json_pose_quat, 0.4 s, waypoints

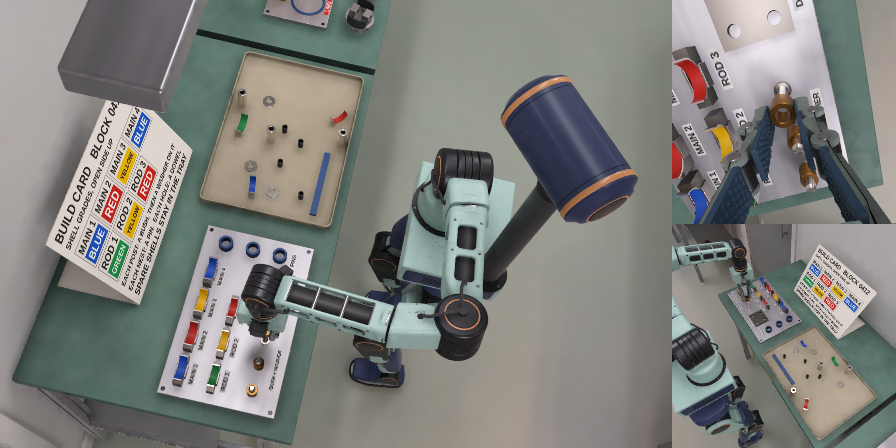R 352 345 104, -2 -1 -100, -100 2 2, 23. Base. Camera 256 789 1641, 0 -43 -90, -97 -21 10
{"arm": {"position": [0.352, 0.345, 0.104], "rotation": [0.010, 0.702, -0.713, -0.002], "gripper": 0.023}, "base": [0.000, 0.000, 0.000]}

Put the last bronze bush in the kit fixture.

{"arm": {"position": [0.352, 0.345, 0.099], "gripper": 0.000}}
